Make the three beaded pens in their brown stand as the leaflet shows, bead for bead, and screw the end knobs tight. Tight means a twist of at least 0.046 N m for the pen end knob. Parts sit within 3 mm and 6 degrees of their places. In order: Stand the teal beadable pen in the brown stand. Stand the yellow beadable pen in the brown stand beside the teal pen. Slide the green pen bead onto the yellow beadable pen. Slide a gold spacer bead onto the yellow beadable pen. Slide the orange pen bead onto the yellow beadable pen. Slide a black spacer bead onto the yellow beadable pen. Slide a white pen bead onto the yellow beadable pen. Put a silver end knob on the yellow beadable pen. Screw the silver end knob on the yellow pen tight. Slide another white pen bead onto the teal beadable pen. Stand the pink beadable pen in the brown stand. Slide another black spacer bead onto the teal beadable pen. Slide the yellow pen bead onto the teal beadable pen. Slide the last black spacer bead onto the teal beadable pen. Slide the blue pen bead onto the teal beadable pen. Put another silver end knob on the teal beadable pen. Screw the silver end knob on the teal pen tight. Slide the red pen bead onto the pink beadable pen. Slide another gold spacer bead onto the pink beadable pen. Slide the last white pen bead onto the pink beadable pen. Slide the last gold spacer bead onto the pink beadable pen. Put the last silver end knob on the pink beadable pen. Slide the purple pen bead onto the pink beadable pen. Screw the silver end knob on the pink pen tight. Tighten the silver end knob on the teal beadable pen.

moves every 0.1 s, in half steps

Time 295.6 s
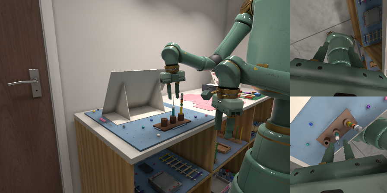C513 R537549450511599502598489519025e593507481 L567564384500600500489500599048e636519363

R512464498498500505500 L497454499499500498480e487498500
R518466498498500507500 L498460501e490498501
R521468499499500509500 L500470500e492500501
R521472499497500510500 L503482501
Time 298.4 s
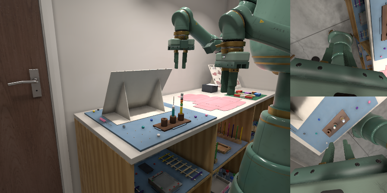C513 R542514450501600500598499519025e600485480 L567530384501600499489501599028e634493363

hold
Le494500483
R500500500
hold
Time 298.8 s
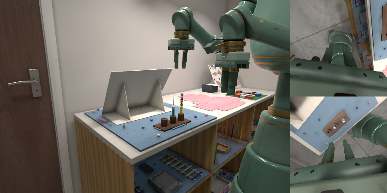C513 R542514449501600500598499519025e600485480 L567530384501600499489501599028e633493360

hold
hold
B500501499
B502505493
B504512485
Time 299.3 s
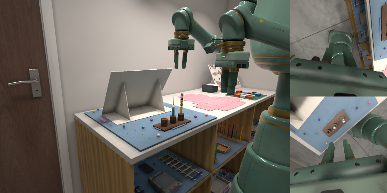C513 R542514450501600500598499518025e600485479 L567529384501600499490501599028e632493360

B506519477
B507525470
B510531462
B512537454
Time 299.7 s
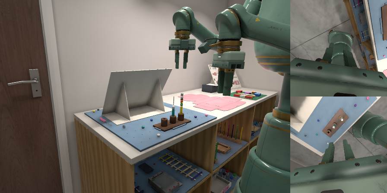C513 R543514448501600500600499509025e604485472 L562529380501600499499501600028e625493351

B514542447
B517548440
B519552435
B520556430
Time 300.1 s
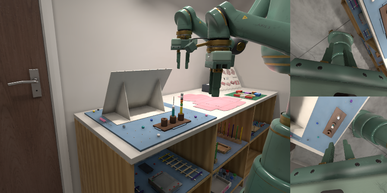C513 R544514446501600499600499492025e608485459 L551529375501600499516501599028e608493336

B521559426
B522561423
B523564419
B524566418
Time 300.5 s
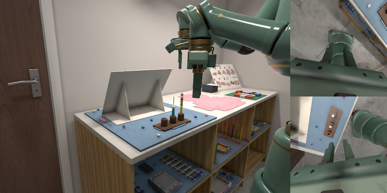C513 R545514442501600499595499470025e611485440 L536529372500600499538501592028e582493320

B525567416
B524566417
B523565419
B523565419
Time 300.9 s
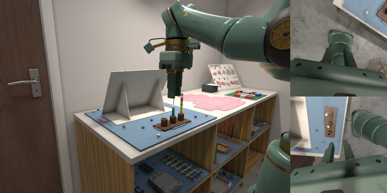C513 R545514437501600499585499447025e608485420 L519530372500600499560501580028e551493311

B523563420
B522559425
B520557430
B519554434
